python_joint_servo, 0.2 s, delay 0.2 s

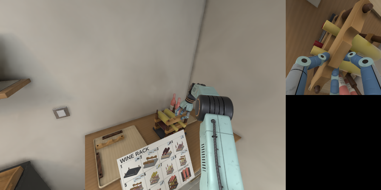R joints 44 46 58 18 75 -50, 505 -399 224, 16 19 -97, 99 0 17, 29, tips 0 -17 147, 18 18 148, -19 16 148. Torso joints 320. Base. Camera 50 168 743, 80 -41 -44, -45 -89 0
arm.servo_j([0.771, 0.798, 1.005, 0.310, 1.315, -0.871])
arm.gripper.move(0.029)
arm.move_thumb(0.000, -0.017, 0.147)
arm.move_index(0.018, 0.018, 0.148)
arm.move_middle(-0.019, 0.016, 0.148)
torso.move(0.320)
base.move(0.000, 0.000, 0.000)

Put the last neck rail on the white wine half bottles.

arm.servo_j([0.772, 0.798, 1.014, 0.311, 1.307, -0.874])
arm.gripper.move(0.014)
arm.move_thumb(0.000, 0.011, 0.131)
arm.move_index(0.010, -0.002, 0.141)
arm.move_middle(-0.009, -0.006, 0.140)
